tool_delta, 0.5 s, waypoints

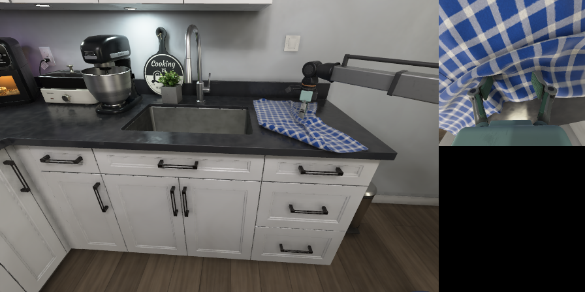R 431 384 998, -1 100 1, 45 0 89, 75. Base. Camera 1314, 0 50 87, 100 -1 0

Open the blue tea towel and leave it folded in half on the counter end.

R498500490499501548500 B500500500
